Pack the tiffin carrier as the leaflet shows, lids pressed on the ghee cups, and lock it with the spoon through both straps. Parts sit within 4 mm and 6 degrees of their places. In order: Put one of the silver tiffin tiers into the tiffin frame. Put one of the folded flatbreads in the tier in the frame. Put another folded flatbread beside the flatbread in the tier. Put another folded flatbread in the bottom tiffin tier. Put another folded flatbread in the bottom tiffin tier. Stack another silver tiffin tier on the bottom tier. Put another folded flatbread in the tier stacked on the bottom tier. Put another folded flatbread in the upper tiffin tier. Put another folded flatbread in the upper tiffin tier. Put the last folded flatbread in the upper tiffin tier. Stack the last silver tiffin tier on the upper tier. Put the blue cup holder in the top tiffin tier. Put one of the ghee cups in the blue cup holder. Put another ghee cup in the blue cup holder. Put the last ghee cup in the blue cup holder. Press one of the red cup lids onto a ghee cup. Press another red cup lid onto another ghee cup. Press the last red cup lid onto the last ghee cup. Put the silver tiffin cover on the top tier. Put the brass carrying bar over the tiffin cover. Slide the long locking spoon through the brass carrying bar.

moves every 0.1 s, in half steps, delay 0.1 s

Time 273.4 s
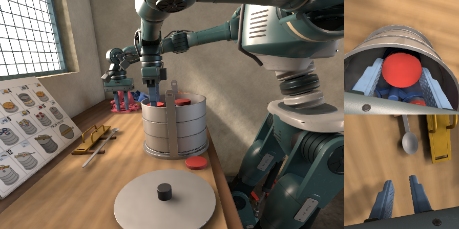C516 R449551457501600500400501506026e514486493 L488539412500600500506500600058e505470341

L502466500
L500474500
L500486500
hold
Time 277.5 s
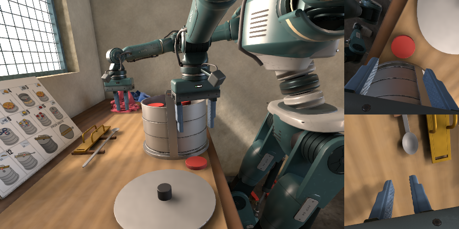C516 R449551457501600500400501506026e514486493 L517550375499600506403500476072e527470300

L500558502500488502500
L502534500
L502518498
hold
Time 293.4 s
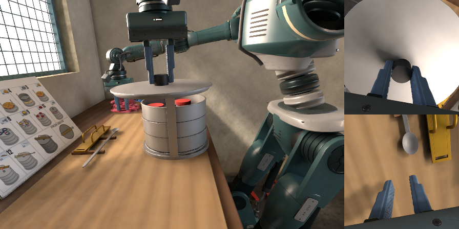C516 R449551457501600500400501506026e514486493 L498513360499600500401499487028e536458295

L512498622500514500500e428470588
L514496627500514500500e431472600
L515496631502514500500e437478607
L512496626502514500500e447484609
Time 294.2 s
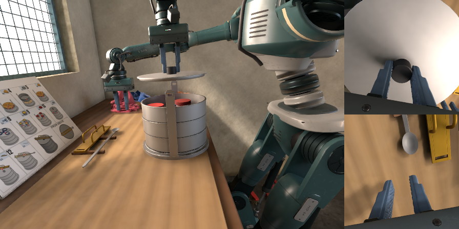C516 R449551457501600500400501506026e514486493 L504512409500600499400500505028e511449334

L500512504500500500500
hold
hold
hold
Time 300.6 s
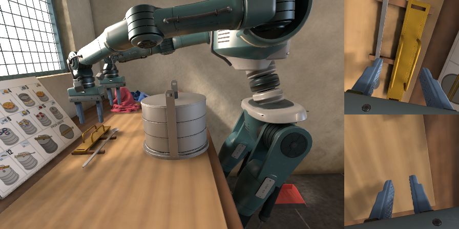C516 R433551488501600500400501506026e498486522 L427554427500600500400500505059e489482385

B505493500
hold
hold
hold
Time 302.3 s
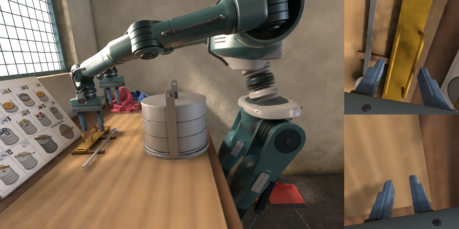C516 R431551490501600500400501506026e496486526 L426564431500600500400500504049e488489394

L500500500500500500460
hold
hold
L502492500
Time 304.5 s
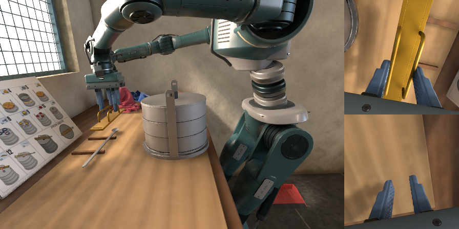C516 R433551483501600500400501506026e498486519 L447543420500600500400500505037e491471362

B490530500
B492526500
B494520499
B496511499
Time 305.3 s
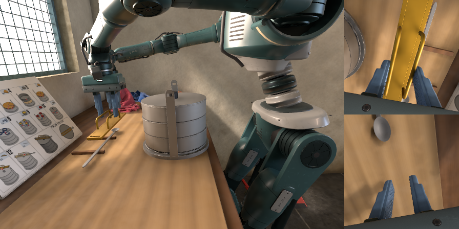C516 R438551468501600500400501506026e503486503 L451543405500600500400500505037e495471346

hold
L500498500
hold
hold
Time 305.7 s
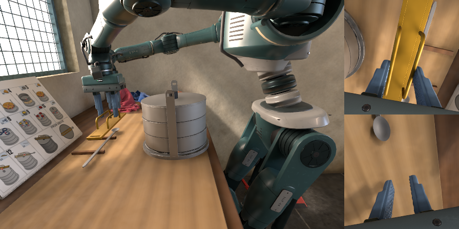C516 R438551468501600500400501506026e503486504 L451543405500600500400500505037e495471346

hold
L510486501
L522468501
L536442504
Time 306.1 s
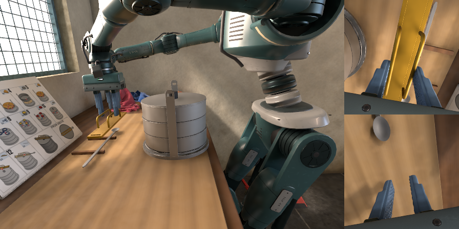C516 R438551468501600500400501506026e503486504 L452541405500600500400500505037e495470346

L550424507
L563416509e517448475
R500500498 L575416510e519446477
R501502482 L589422510e521452475
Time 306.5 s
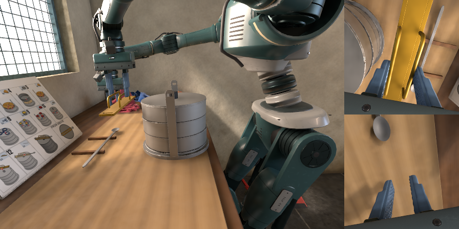C516 R438551468501600500400501506026e503486504 L464526406499600500400499505037e498462341

R504504460 L601430511500502498500e521458477
R510508425 L609442514e519460485
R515510399 L611454516e516464493
R514514389 L603470515e512470499
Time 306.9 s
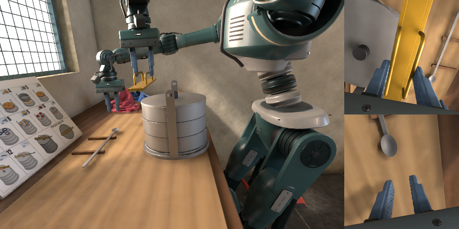C516 R439553456501600500400501506026e501487499 L485512409499600500400499506037e502452336

R513516397 L591482511e510474501
R508522427 L563498509e504488504
R502524460500498502500 L536510506
R499520486 L514512505
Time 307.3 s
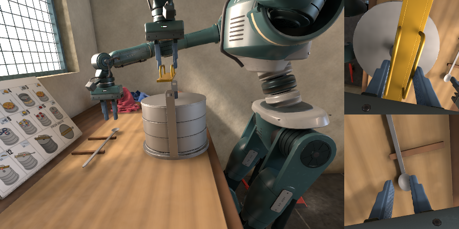C516 R441556438501600500400501506026e499489484 L501509411500600500400500506037e504447336

R500512496 L506510502
R500506502
hold
hold
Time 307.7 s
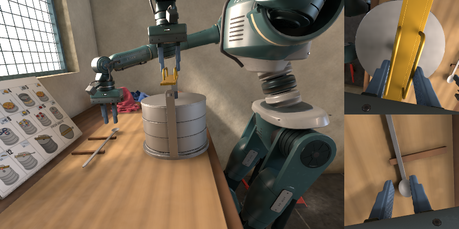C516 R441559437500600500400500505026e500490482 L503511411500600500400500506037e504448336

R500500500
hold
L500502502
L502504504
L504508504
L504510504
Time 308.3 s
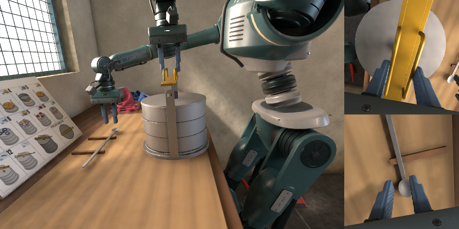C516 R441559437500600500400500505026e500491482 L503512412500600500400500506037e504448337

L504512502
L502508500
L500504500
hold
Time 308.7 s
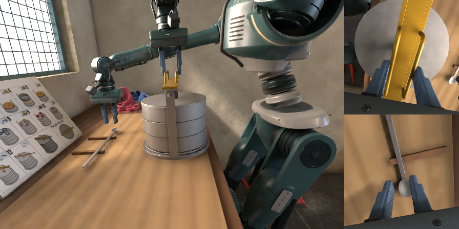C516 R441559437500600500400500505026e500491482 L503514412500600500400500506037e503449337

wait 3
L500500500
L500504500
L502508500
L502508500
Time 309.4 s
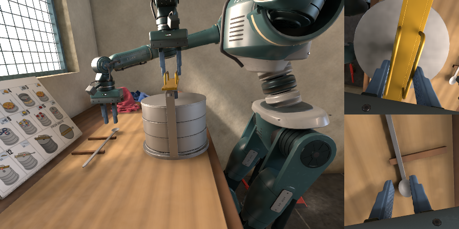C516 R441559437500600500400500505026e500491482 L503515412500600500400500506037e503449337

L500508500
L500508500
L500506502
hold
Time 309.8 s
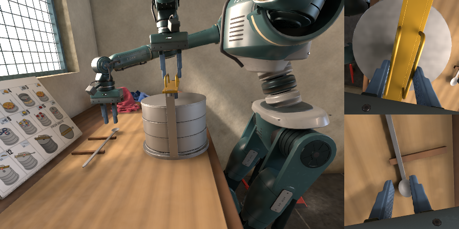C516 R441559437500600500400500505026e500491482 L503517412500600500400500506037e502450338

hold
hold
R500510500 L500502498
R500524502 L498506498
R498538502 L498512498
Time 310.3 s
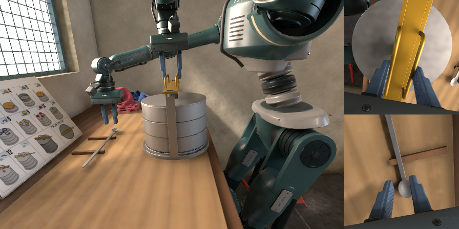C516 R441560437500600500400500505026e500491482 L503517412500600500400500506037e502451338

R498544502 L498516500
R498542500 L500514500
R498534498 L500508500
R498522500 L500504500
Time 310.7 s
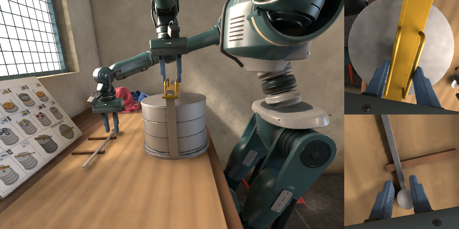C516 R441569437500600500400500505026e501495479 L503520412500600500400500506037e502452338

R500512500
hold
hold
R500500500500500498474 L500500500500500500518
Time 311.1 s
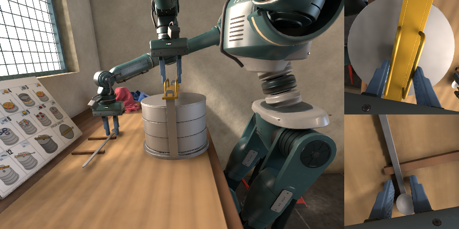C516 R441571437500600500400500505026e501497478 L503521412500600500400500506037e502453338

hold
R500500500
hold
hold
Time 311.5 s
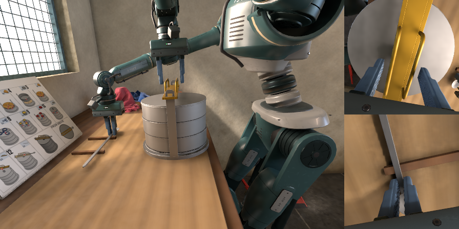C516 R441571437501600500400501505009e501497477 L503521412500600500400500506055e501453338

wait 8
R500496500
R502488504
R509474516
R520460529
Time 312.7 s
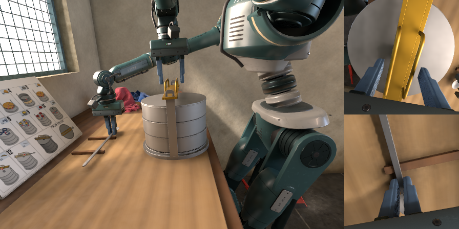C516 R441570438501600500400501505008e501496478 L503521412500600500400500506055e502453338

R537446550
R547438568
R552438573
R550444568
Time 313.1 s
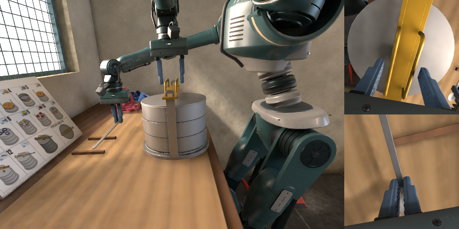C516 R447560448500600500400500505008e502490498 L503521412500600500400500506055e502453338

R538456548
R528472531
R515486513
R504496506500502500500
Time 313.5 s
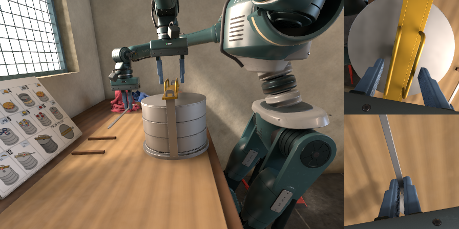C516 R456550458500600500400500505008e506485513 L503521412500600500400500506055e502453338

hold
R500500500
R502498500
R510488509 L500492500
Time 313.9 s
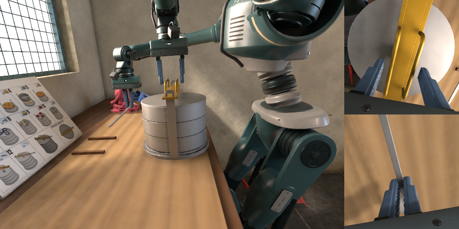C516 R456550459500600500400500506008e507485514 L503521412500600500400500506055e502453338

R521474523 L500480500
R538452544 L502460498508500500500
R551432563 L502446496520500499500e526488453
R560420579 L502440492538500498500e542506416
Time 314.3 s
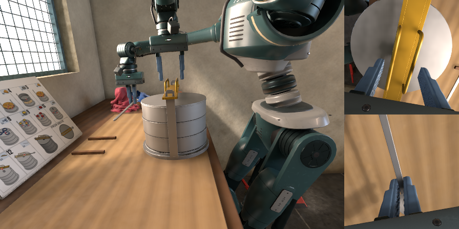C516 R461545464500600500400500506008e510482520 L503517412500600502400500506055e503451336

R565418587 L502444492552502497500e553532397
R569428593 L500464492548502498500e551542405
R573444594 L500486494534500498500
R581462596 L500502500518500499500
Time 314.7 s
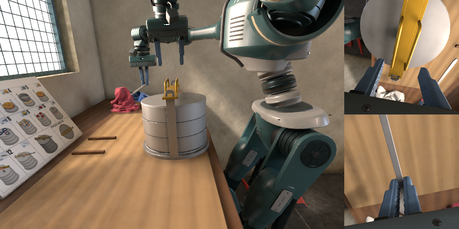C516 R474528482500600500400500506008e524475538 L503505410502594533400499507055e512456318

R587476596 L502506502
R593480589 L500506500
R596482579
R593500557500502498500
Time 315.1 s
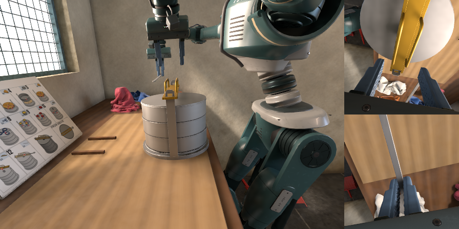C516 R492522501500600500400500506008e547474552 L503506410502592540400499507055e515459314

R582520536 L500500500
R555528509
R528522491
R509512484
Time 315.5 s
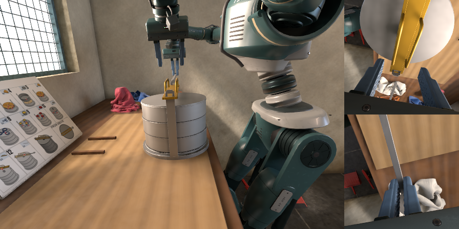C516 R508524509500600500400500507008e566475557 L503506410502592540400499507055e515459314

R501502488 L500500500
hold
R498498498
hold
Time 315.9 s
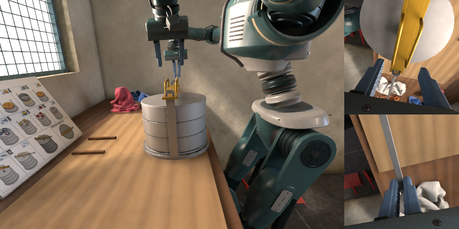C516 R510526507501600500400501507008e566476557 L503506410502592540400499507055e515459314

hold
R500500498
R500502494
R499502490
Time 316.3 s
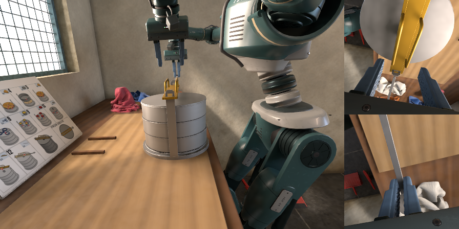C516 R509526507500600500400500507008e565476557 L503506410502592540400499507055e515459314

R499502486
R499502482
R499500478
R499500476
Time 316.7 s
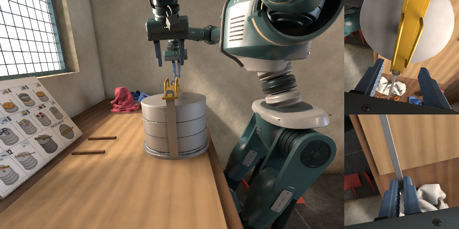C516 R509526504500600500400500507008e563476556 L503506410502592540400499507055e515459314

R497500476
R497500478
R499500478
R501500484
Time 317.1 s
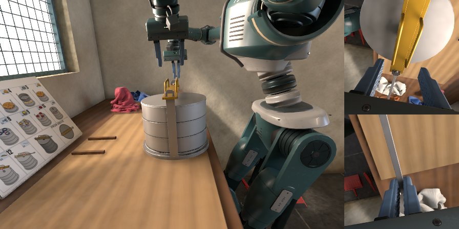C516 R509526499500600500400500507008e558476555 L503506410502592540400499507055e515459314

R499500490
R500500496
hold
hold
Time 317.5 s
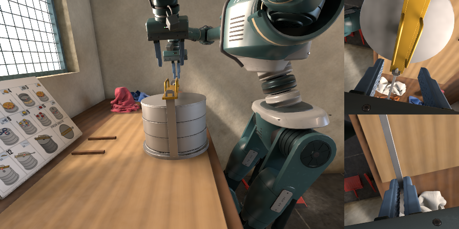C516 R509526497500600500400500507008e556476555 L503506410502592540400499507055e515459314

R500498494e498492498 L497498486
R499498486 L494498470
R496500468 L491500448
R495502450 L486500431
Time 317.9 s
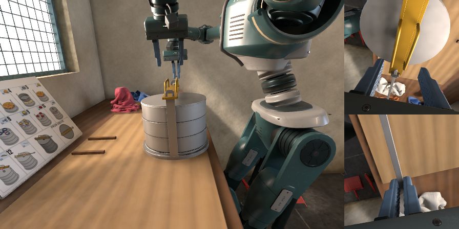C516 R509526495501600500400501507008e555475555 L503506406502592540400499507055e517459311

R493498432 L482498419
R494498422498498500500e424492464 L482498415
R494498420 L482498415
R494498422 L482498415
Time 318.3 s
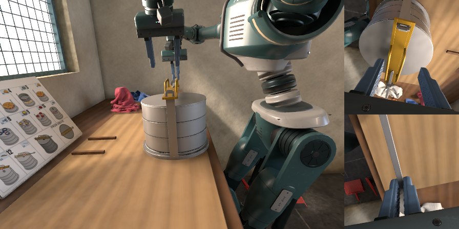C516 R507526480500600500400500506008e541474549 L499506389502591540400499507055e529465301

R494498422 L484496417
R494500424 L486496423
R494500424 L491498440
R494500424 L494500460
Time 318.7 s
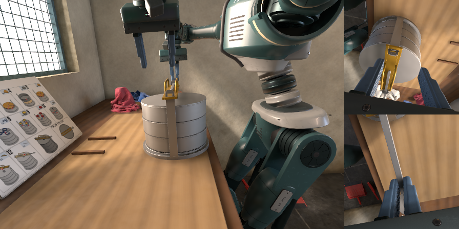C516 R506526464501600500400501506008e525473539 L496505372502591540400499507055e541469294

R494498430 L497500480
R497498438
R498498452e470490457 L500500500
R496500466 Le502492500
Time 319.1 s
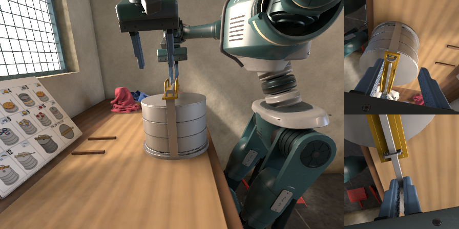C516 R505526449501600500400501506008e513473526 L495505368502592540400499507055e544470292

R497500476
R497500480
R499502486
R499502484498500500534
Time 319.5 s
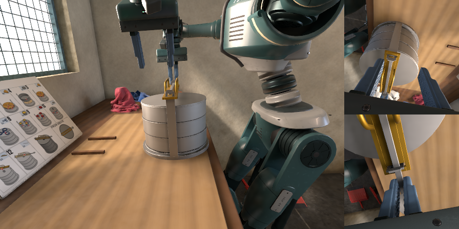C516 R505526446501600501400501506008e510472521 L495505369502592540400499507055e545469292

hold
hold
hold
hold
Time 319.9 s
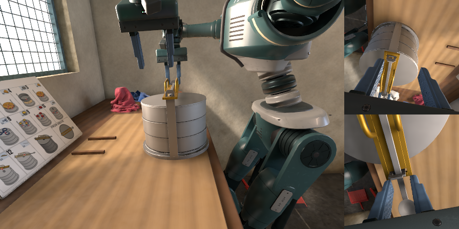C516 R505526444501600500400501506032e509472519 L495505368502592540400499507055e545469292

hold
hold
hold
hold
hold
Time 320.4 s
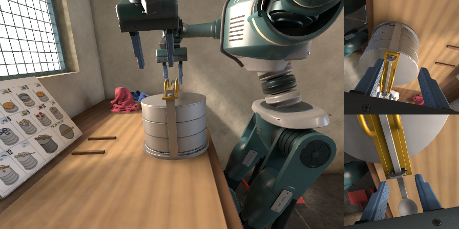C516 R505526444501600499400501506042e509472519 L495505368502592540400499507055e545469292

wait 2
R500500506
R501498514
R503500526
R504500534
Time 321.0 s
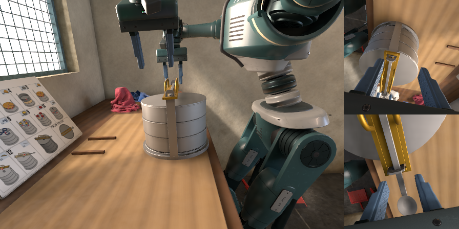C516 R505526446501600499400501506042e510472521 L495505368502592540400499507055e545469292

R504500538
R504500536
R501500528
R501500520
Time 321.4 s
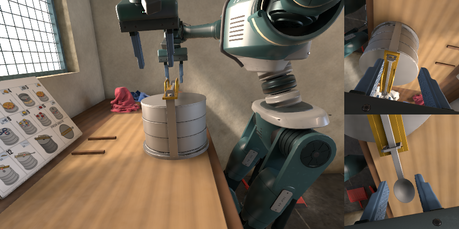C516 R506526454501600499400501506042e515472528 L495505368502592540400499507055e545469292

R501500510502502500500
hold
hold
R500500500500500500482
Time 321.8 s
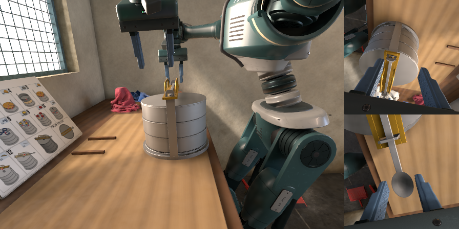C516 R506526455501600500400501507042e517472530 L495505368502592540400499507055e545469292

R500500500
hold
hold
hold
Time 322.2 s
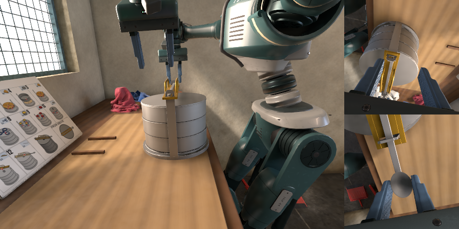C516 R506526455501600500400501507031e517472530 L495505368502592540400499507055e545469292

hold
R500502500500500500490
R498502498
hold
hold
R500500500
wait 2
R500500498
R500500496
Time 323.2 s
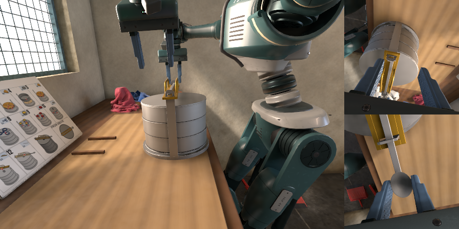C516 R505526455501600500400501507031e516473530 L495505368502592540400499507055e545469292

R500502494
R500502492500498500500
R502502492
hold
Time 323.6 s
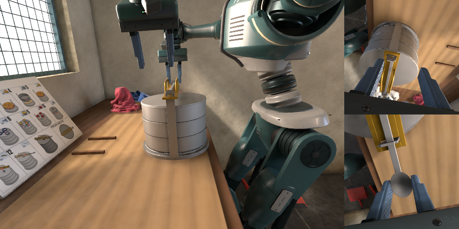C516 R505526454501600500400501507031e516473529 L495505368502592540400499507055e545469292

R502502496
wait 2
R500502498
hold
R500502496
R500500492
